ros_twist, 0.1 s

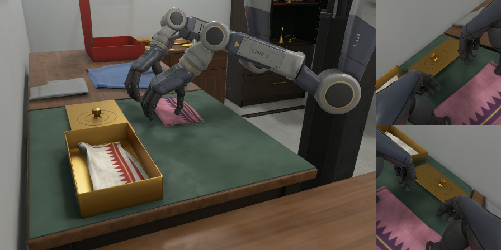R 447 -221 32, 1 16 -99, 99 10 3, 55, tips 15 12 125, 21 81 126, 4 82 125, -13 82 122, -28 84 109. L 457 -91 30, -2 -16 -99, -95 31 -3, 55, tips 14 -12 125, 21 -81 125, 4 -82 125, -13 -82 122, -28 -85 109. Base. Camera 804 659 359, -45 -80 -41, -88 48 1

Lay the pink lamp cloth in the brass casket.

right_twist: {linear: {x: -0.003, y: 0.005, z: 0.002}, angular: {x: 0.00, y: 0.00, z: 0.00}}
right_gripper: {position: 0.055}
right_thumb: {thumb_x: 0.000, thumb_y: 0.000, thumb_z: 0.000}
right_index: {index_x: 0.000, index_y: 0.000, index_z: 0.000}
right_middle: {middle_x: 0.000, middle_y: 0.000, middle_z: 0.000}
right_ring: {ring_x: 0.000, ring_y: 0.000, ring_z: 0.000}
right_little: {little_x: 0.000, little_y: 0.000, little_z: 0.000}
left_twist: {linear: {x: 0.002, y: 0.008, z: -0.003}, angular: {x: 0.00, y: 0.00, z: 0.00}}
left_gripper: {position: 0.055}
left_thumb: {thumb_x: 0.000, thumb_y: 0.000, thumb_z: 0.000}
left_index: {index_x: 0.000, index_y: 0.000, index_z: 0.000}
left_middle: {middle_x: 0.000, middle_y: 0.000, middle_z: 0.000}
left_ring: {ring_x: 0.000, ring_y: 0.000, ring_z: 0.000}
left_little: {little_x: 0.000, little_y: 0.000, little_z: 0.000}
cmd_vel: {linear: {x: 0.000, y: 0.000}, angular: {z: 0.00}}
